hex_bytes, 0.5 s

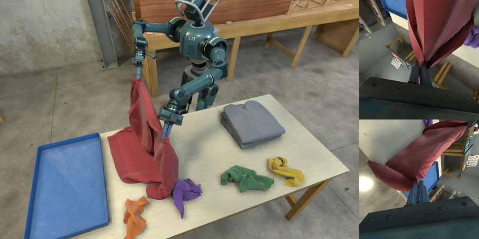R -245 724 1091, -7 73 -67, 19 -65 -73, 4. L -69 764 662, -28 62 -73, 86 50 10, 4. Base. Camera 1938, 0 70 71, 100 0 0

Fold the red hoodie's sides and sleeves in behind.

B475FF92080686D835FFF8DDB5D82578C834809FDB800800800
